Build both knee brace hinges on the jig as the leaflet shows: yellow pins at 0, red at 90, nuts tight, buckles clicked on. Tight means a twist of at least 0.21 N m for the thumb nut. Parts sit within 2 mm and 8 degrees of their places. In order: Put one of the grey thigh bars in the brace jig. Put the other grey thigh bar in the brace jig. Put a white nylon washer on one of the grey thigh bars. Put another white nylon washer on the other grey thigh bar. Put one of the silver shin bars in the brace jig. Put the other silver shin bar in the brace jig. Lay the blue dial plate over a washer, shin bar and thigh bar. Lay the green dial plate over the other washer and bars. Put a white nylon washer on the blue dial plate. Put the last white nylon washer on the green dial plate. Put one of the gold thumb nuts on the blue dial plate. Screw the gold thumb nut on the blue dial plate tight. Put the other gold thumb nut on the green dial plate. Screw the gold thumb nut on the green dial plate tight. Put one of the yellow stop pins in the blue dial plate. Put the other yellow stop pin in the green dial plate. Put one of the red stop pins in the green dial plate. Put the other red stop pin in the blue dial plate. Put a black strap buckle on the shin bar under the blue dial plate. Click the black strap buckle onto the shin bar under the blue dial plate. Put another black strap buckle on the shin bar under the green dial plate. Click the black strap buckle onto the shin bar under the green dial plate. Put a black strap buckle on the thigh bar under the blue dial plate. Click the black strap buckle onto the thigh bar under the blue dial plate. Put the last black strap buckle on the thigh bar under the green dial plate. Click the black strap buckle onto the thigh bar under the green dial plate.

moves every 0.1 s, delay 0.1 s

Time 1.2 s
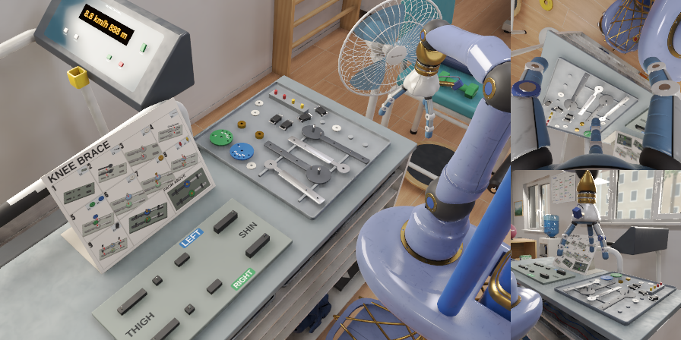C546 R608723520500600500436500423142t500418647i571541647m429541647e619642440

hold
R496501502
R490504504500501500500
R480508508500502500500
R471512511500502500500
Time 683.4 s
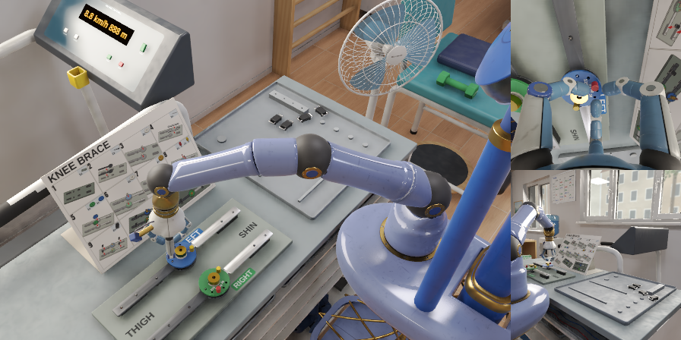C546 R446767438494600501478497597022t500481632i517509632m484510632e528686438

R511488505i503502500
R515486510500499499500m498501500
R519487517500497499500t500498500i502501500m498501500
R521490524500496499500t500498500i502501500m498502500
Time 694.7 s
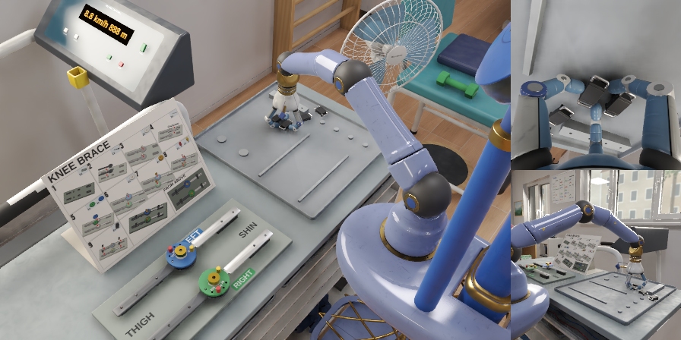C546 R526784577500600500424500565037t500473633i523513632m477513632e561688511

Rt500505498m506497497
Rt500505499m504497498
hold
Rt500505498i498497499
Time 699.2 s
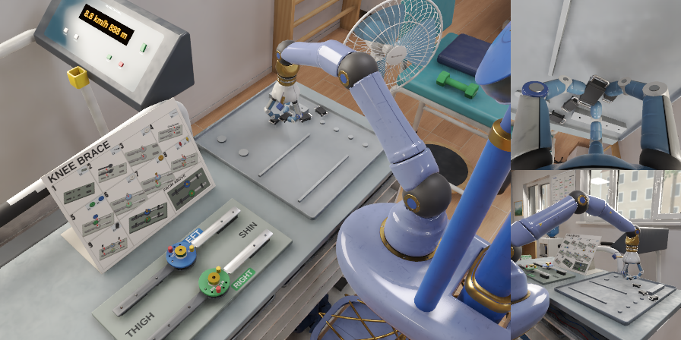C546 R525770570500600500430500571029t500476632i518511631m482511632e562679505

R490485473500513500500
R488490471499515500500e492484477
R487494469499516500500
R486496468500517500500
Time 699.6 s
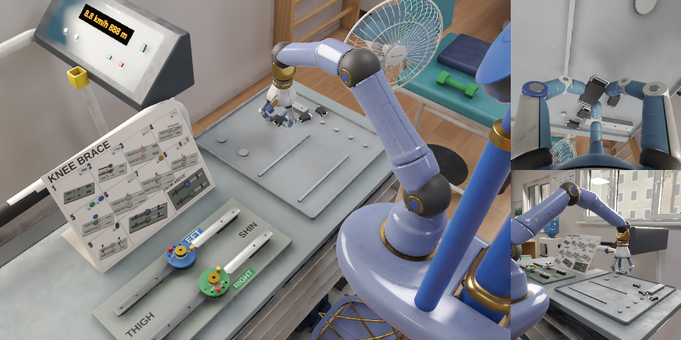C546 R520764558500600500446500584029t500476632i518511631m482511632e560670495

R486496467500517500500
R485497467499517499500
R485497467499517499500
R485497467499517500500
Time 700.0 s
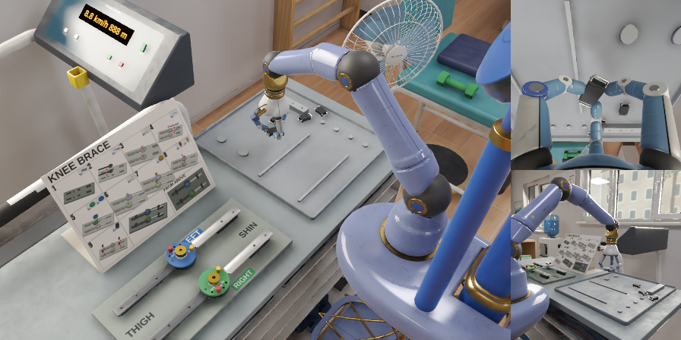C546 R514763543500600500470500595029t500476632i518511631m482511632e558665486

R485496467500517500500
R486496467500517500500
R486496468499517500500
R486496467499518500500
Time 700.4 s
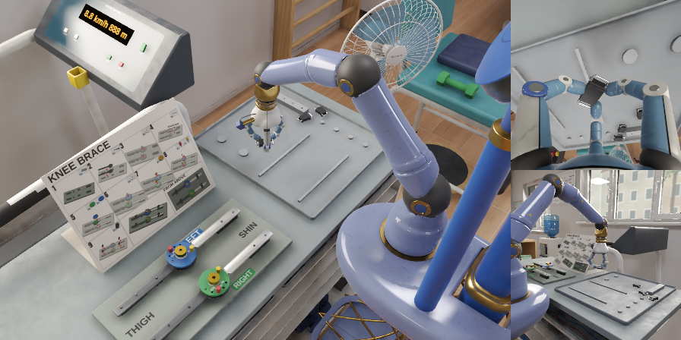C546 R508762528500600500496500600029t500476632i518511631m482511632e556661476

R486497466500518500500
R486497466500517500500
R486497467499517500500
R485497468499517500500
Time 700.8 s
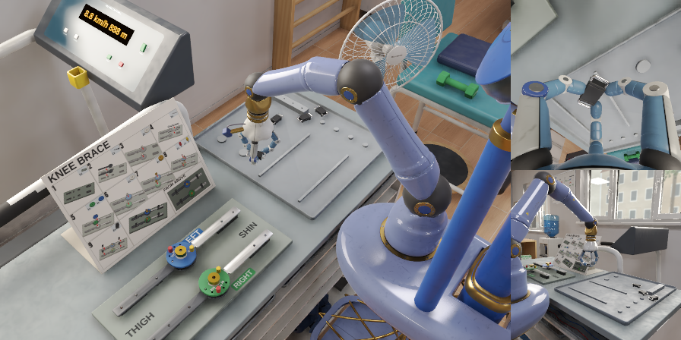C546 R502760513500600500522500597029t500476632i518511631m482511632e555659467

R485498468499517500500
R485498468500517500500
R485497468500517500500
R485497468499516500500
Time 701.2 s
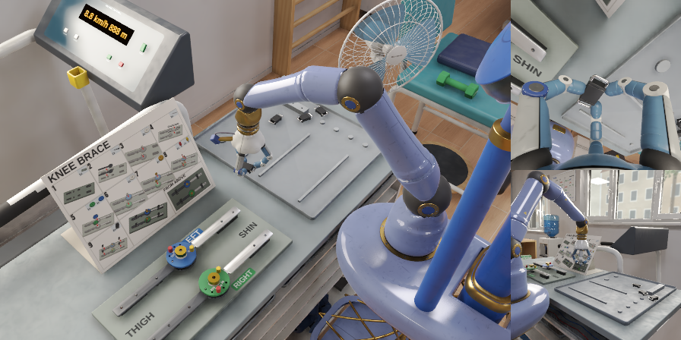C546 R495759499500600500547500588029t500476632i518511631m482511632e553658459

R486498469499515500500
R487500471500511500500
R487502471500507500500
R487503472500504500500
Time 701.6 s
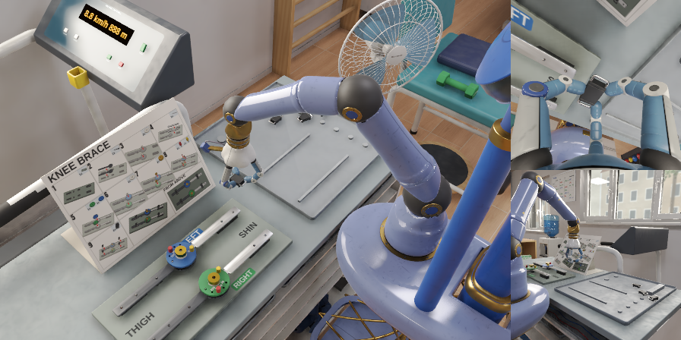C546 R489759485500600500563500577029t500476632i518511631m482511632e552658452

R487503474
R488502474
R488503475
R488503477
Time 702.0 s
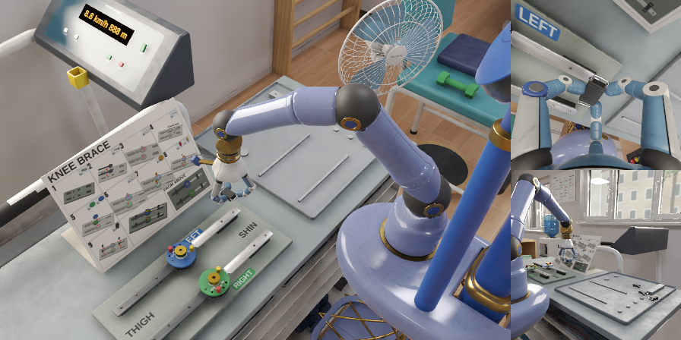C546 R483760473500600500565500576029t500476632i518511631m482511632e550660447

R489503479
R492502483
R495501489
R497500494
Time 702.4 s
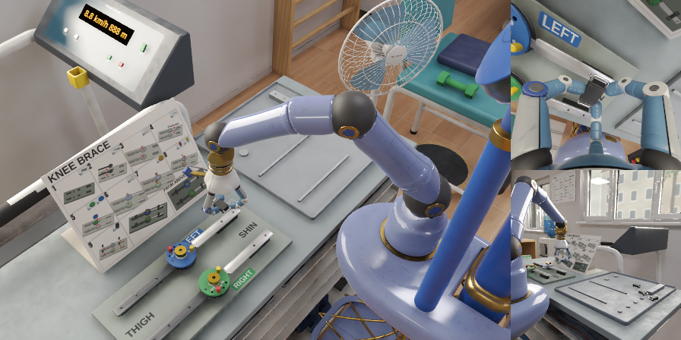C546 R479761465500600500565500576029t500476632i518511631m482511632e547662443

R499500498
hold
hold
R500501500
R500503500
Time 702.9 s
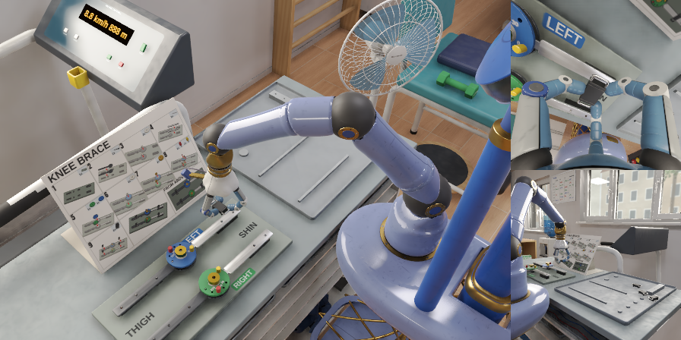C546 R479762464500600500565500576029t500476632i518511631m482511632e547662443

R500505500
R500505500
R500505500
R500505500
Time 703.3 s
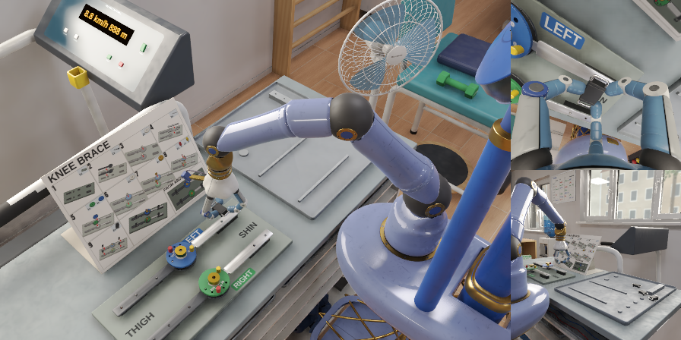C546 R479764464500600500565500576029t500476632i518511631m482511632e546663443

R500506500
R500506500
R500505500
R500505500
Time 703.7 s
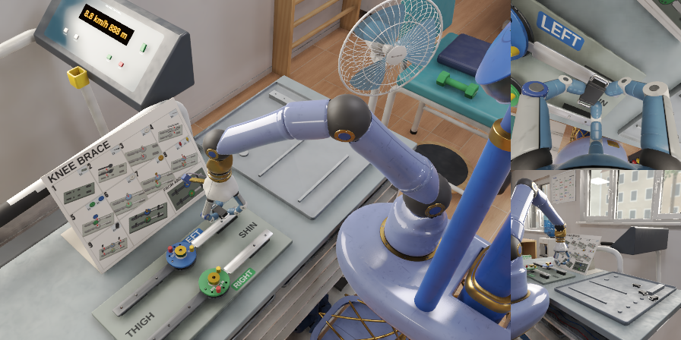C546 R479766464500600500565500576029t500476632i518511631m482511632e545663443

R500505500
R500505500
R501505500
R501505500
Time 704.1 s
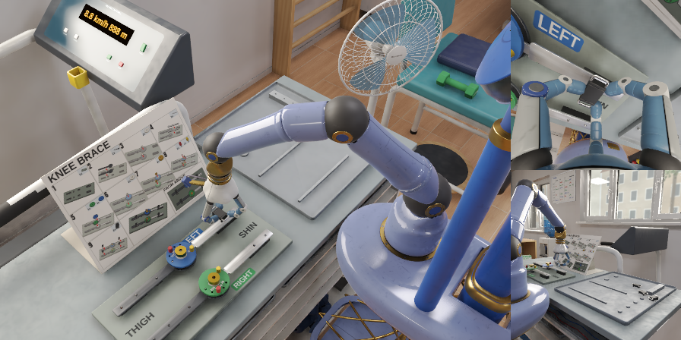C546 R479769464500600500565500576029t500476632i518511631m482511632e544664443

R501505500
R500506500
R500506500
R500505500
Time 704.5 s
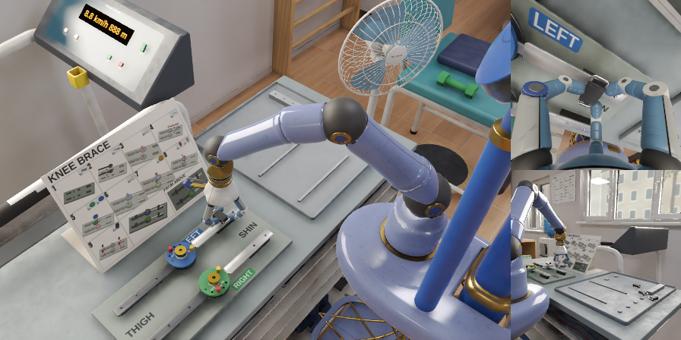C546 R479771464500600500565500576029t500476632i518511631m482511632e544665443

R500504500
R500502500
hold
hold
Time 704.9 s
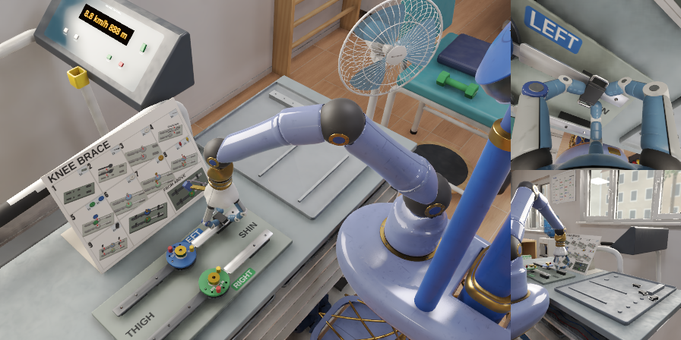C546 R479773464500600500565500576029t500476632i518511631m482511632e543666443

hold
R501500501
R501501501
hold
R501501500
R501501500
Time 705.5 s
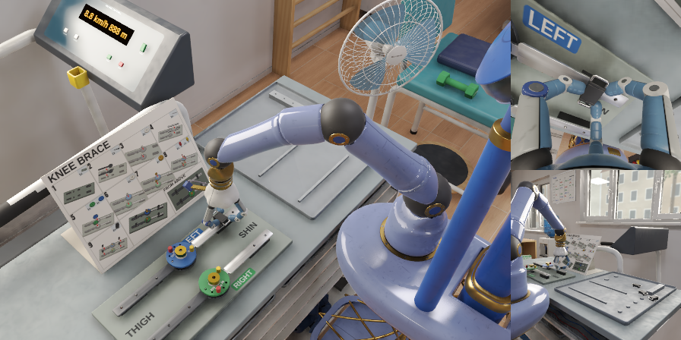C546 R479773464500600500565500576029t500476632i518511631m482511632e543666443

hold
R500501500
hold
R500501500
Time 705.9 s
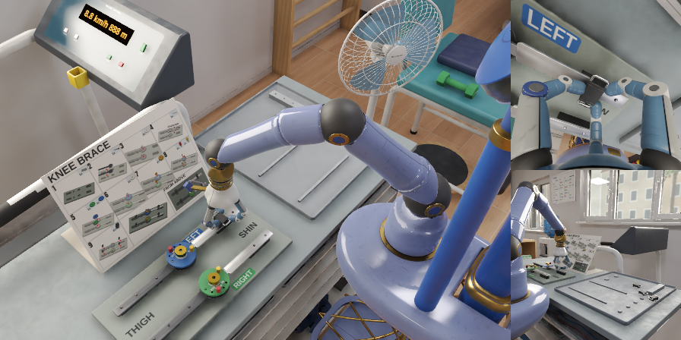C546 R479774464500600500565500576029t500476632i518511631m482511632e543666443

hold
R500501501
hold
R501501500
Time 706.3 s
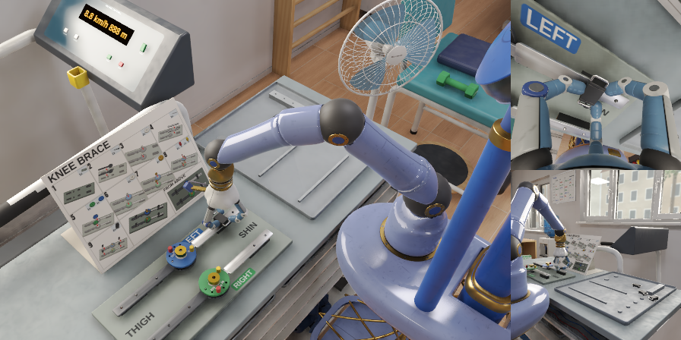C546 R479774464500600500565500576029t500476632i518511631m482511632e542666443

hold
R500501499
R500501500
R500502500
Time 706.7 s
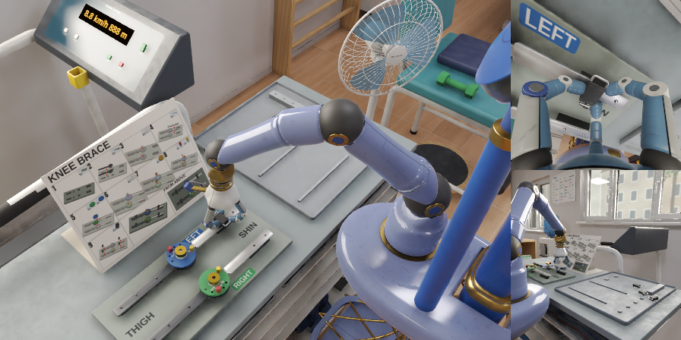C546 R479774464500600500565500576029t500476632i518511631m482511632e542666443

hold
R500499500
hold
R500500500
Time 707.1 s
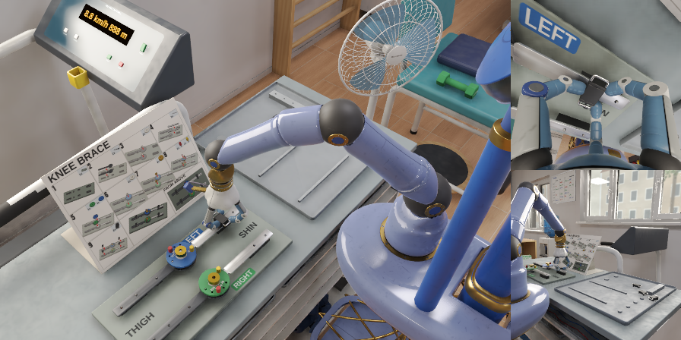C546 R479774464500600499565501576029t500476632i518511631m482511632e542666443

hold
hold
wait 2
R500501500
hold
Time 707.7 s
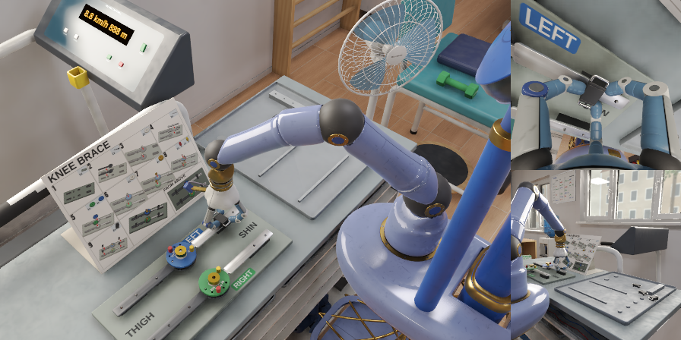C546 R479774464500600500565500576029t500476632i518511631m482511632e542666443

R500502500
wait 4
R500502500
hold
hold
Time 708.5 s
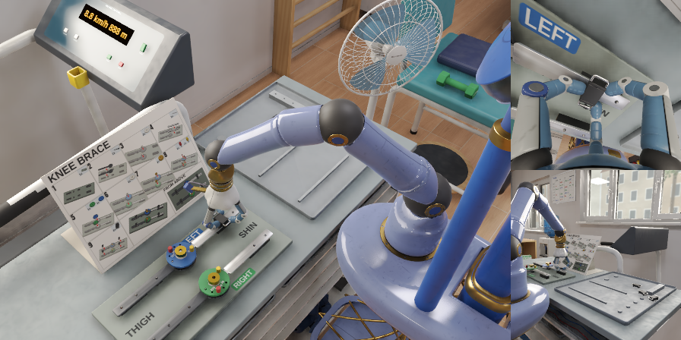C546 R479775464500600499565501576029t500476632i518511631m482511632e542666443

hold
R500502500
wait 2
Rt500504498i500497500m501497499
R500501500t500501500i500499500m500499500
Rt500499500i501500500m499500500
R500500500501500500500t500499500i501501500m499501500
Rt500498500i502501500m498501500
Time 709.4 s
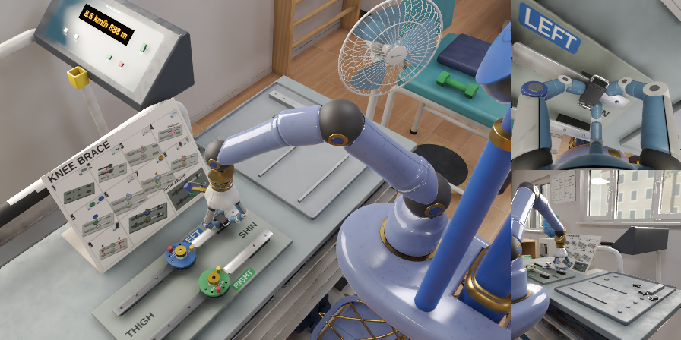C546 R479775464500600499565501576030t500475632i519512632m481512632e542666443

Rt500498500i503501500m497501500
Rt500497500i503501500m497501500
Rt500499500
R500500500
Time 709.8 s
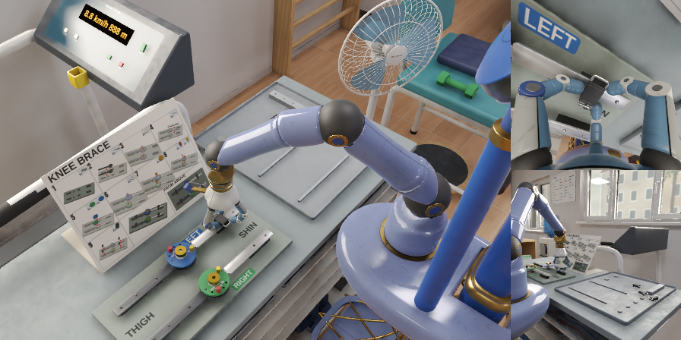C546 R479775464500600500565500576036t500473632i521513632m479513632e542666443

Ri501500500m499500500
Ri501500500m499500500
R500499500
R500497500
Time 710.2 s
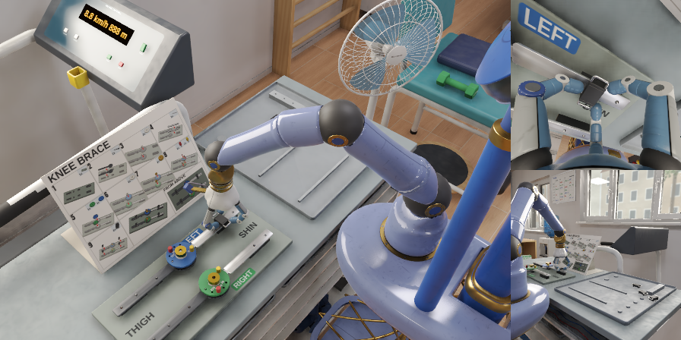C546 R479775464500600500565500576037t500472632i522514632m477513632e542666443

R500494500i501500500m499500500
R500492500i501500501
R499492500t500501501m500500501
R498493499
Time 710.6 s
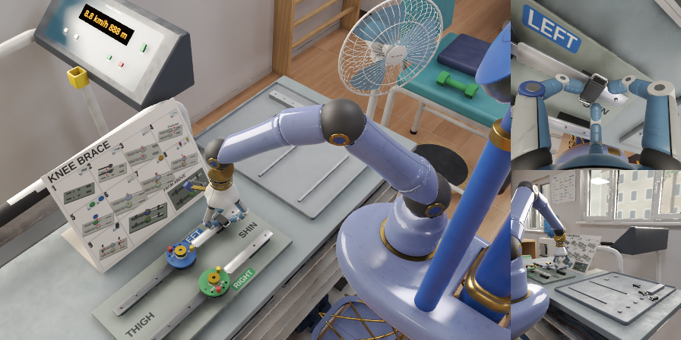C546 R479773464500600500565500576038t500472632i523514632m477513632e543666443

R497493498
R497494498i499499500
R498496498
hold
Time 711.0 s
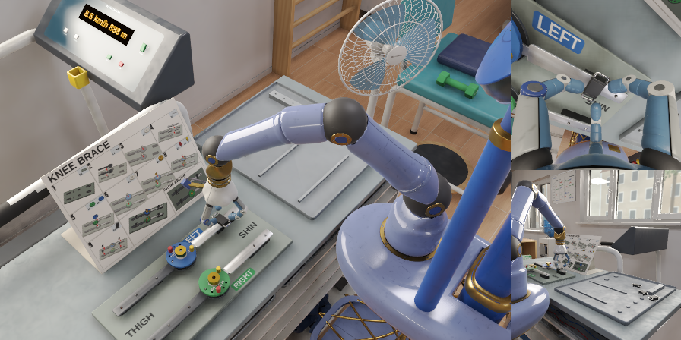C546 R478770463500600500565500576038t500473633i524514633m477514633e544665442

hold
hold
Rt500505500i496498500m505497500
R501501500t500508500i493496500m507496500
R501502500t500511500i490494500m511494500
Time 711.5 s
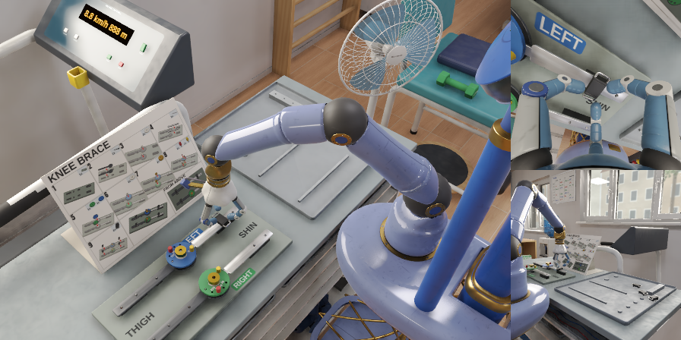C546 R478769463500600500565500576033t500476633i521512633m479512633e544665442

R500502500t500503500i495498500m505497500
R500502499t500502500i495497500m505497500
R501502499t500502500i495497500m505497500
Rt500504500
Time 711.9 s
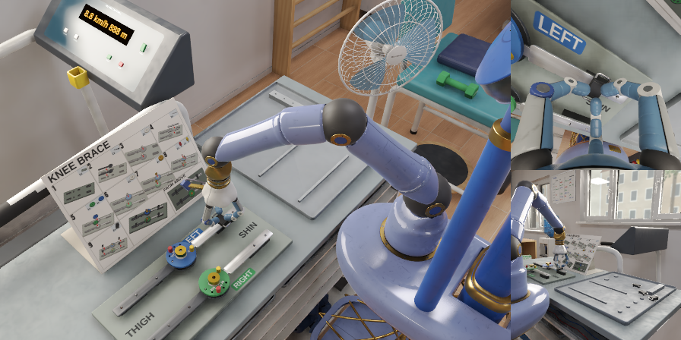C546 R478770463500600500565500576017t500482633i514508633m487508633e543665442

Rt500505500i495497500m505497500
Rt500505500i495497500m505497500
Rt500505500i495497500m505497500
Rt500505499i495497499m505497499
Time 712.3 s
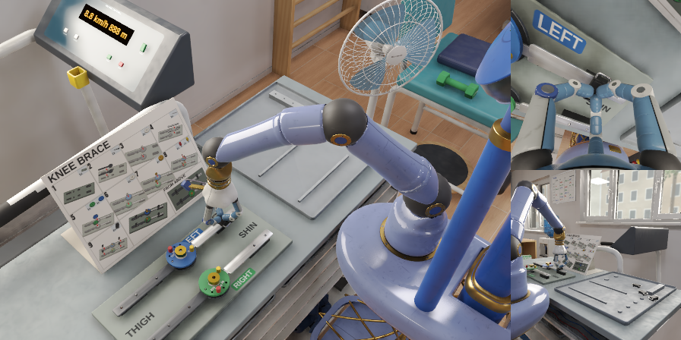C546 R478771463500600500565500576003t500488633i508504633m493504633e543665442

Rt500505500i496498499
Rt500505500
R500501501t500502498i495498496m505497496
R500502501t500508493i487493489m513493489
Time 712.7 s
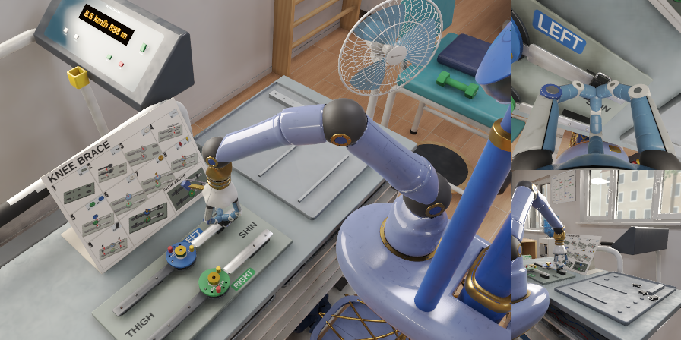C546 R478771463500600500565500576000t500492634i507504634m493504635e543665442

Rt500514488i479488481m521488480
R500501500t500518485i476486475m524486474
R500501500
Rm524487475
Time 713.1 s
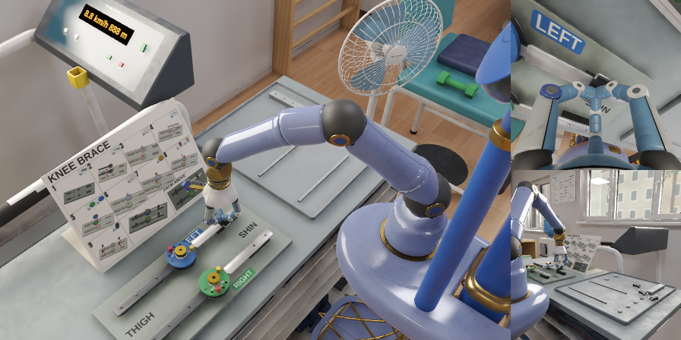C546 R478771463500600500565500576000t500493632i505502633m495502633e543666442

R500501500
hold
R500502500
hold
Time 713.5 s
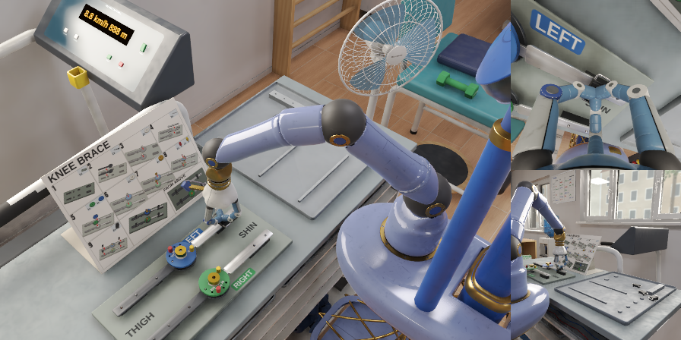C546 R478772463500600500565500576000t500493632i505502633m495502633e543666442

R500502499
R500503499
hold
R500503499
R500504499
hold
R500505500
hold
R500506500
hold
R499500500
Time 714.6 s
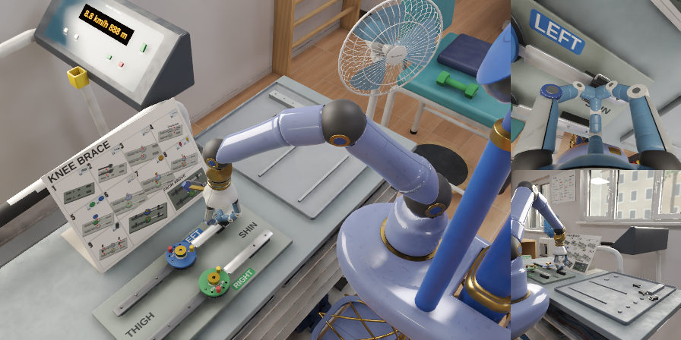C546 R478772463500600500565500576000t500493632i505502632m495502632e543666442

R500500500
hold
hold
hold
hold
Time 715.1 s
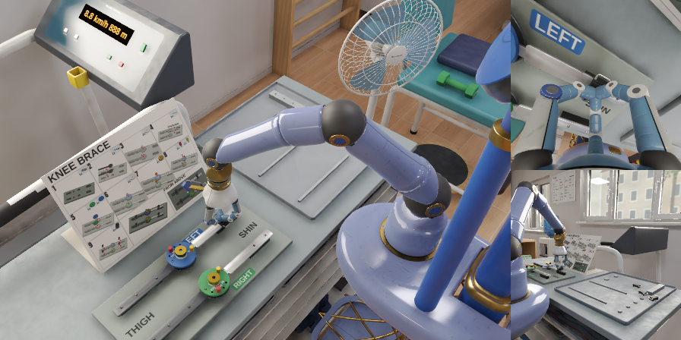C546 R478772463500600500565500576000t500493632i505502632m495502633e543666442

R500499500
R500497499t500517486m523487476
R500495500t500511490i483491483m517491483
R501494501t500505496i493497493m507497493
R502496502t500493500i506504499m494504499
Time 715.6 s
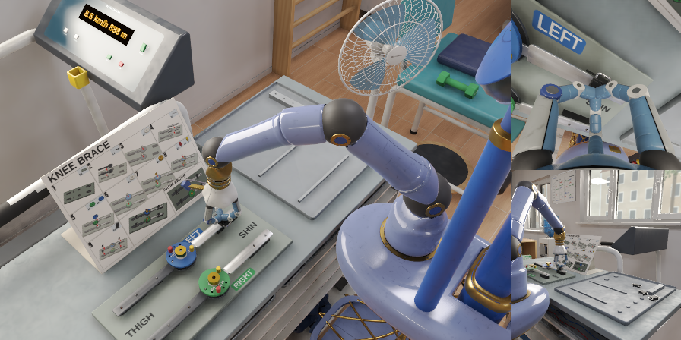C546 R478770463500600500565500576000t500493632i505502632m495502633e543665442

R502498503t500498501i503502500m497502500
R501499503t500493502i507504501m494504501
R501500502t500490501i510506501m490506501
Rt500485500i514508500m486508500
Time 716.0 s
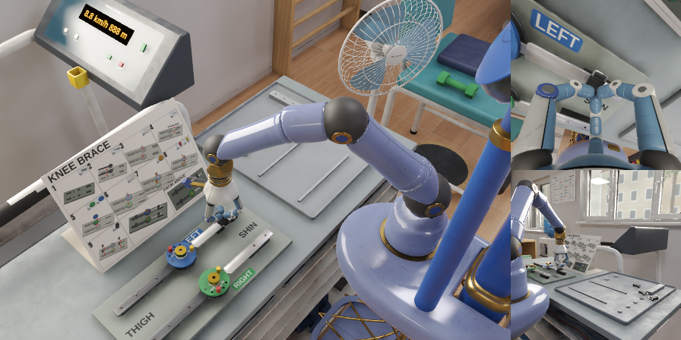C546 R479770464500600500565500576008t500487633i510506632m490506633e544665443

Rt500485500i513508500m486508500
R500500500
hold
Rt500499500
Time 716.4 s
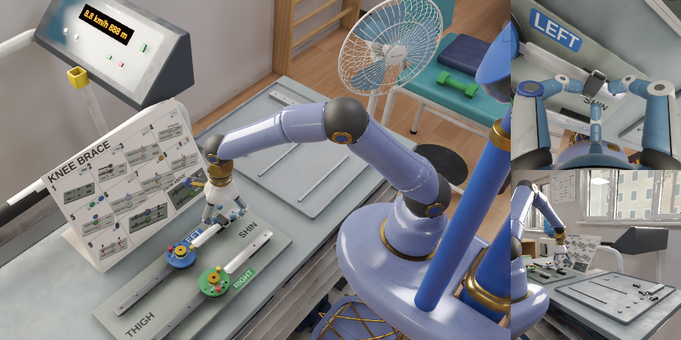C546 R479770464500600500565500576041t500471633i524514632m475514633e544665443

hold
hold
R500502500
R501503500t500501500m501500500
R501504500
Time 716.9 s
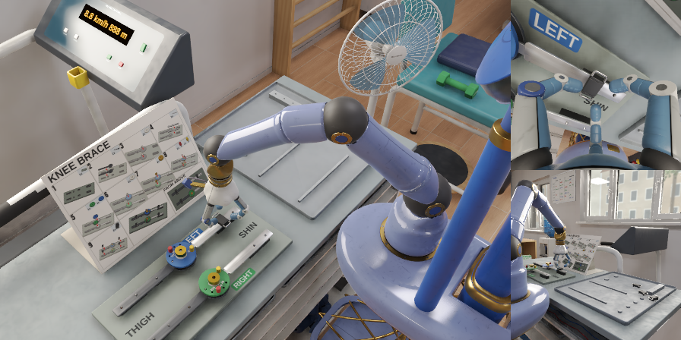C546 R479770464500600500565500576043t500471633i525515632m474515633e544665443

R501505500
R501506500
R500506500
R500505501
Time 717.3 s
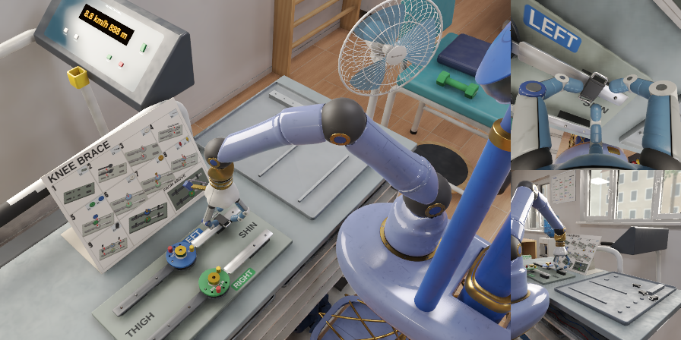C546 R479773464500600500565500576042t500471633i525515632m475515633e543665443

R500504501
R500502500
hold
R500500500
hold
